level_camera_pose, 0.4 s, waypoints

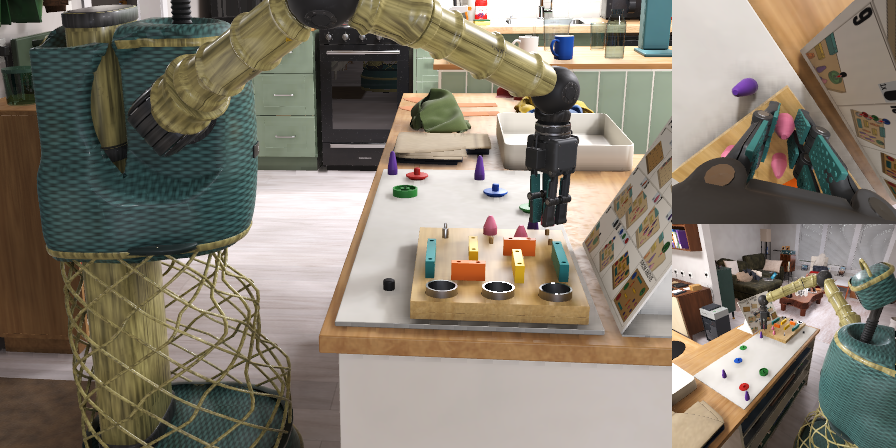R 388 478 1577, 0 100 0, 49 0 -87, 22. Base. Camera 562, -1 30 95, 100 2 0
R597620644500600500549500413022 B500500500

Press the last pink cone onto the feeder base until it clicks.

R597624644500600500549500413000
